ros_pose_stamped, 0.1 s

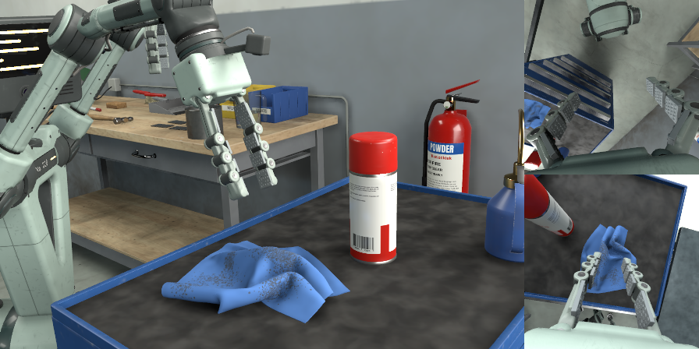R 578 -546 144, 29 -28 -92, -70 -71 0, 41. L 405 -37 245, 0 0 -100, 0 100 0, 116. Camera 576 -1197 331, 3 96 -27, 100 -4 -6
right_pose: {position: {x: 0.5780, y: -0.5462, z: 0.1439}, orientation: {x: 0.905, y: -0.372, z: 0.191, w: 0.078}}
right_gripper: {position: 0.0415}
left_pose: {position: {x: 0.4052, y: -0.0366, z: 0.2447}, orientation: {x: 0.000, y: -1.000, z: 0.000, w: 0.000}}
left_gripper: {position: 0.1160}

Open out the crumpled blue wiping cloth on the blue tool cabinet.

right_pose: {position: {x: 0.5725, y: -0.5155, z: 0.1189}, orientation: {x: 0.910, y: -0.378, z: 0.154, w: 0.066}}
left_pose: {position: {x: 0.4056, y: -0.0360, z: 0.2445}, orientation: {x: 0.000, y: -1.000, z: 0.001, w: 0.000}}
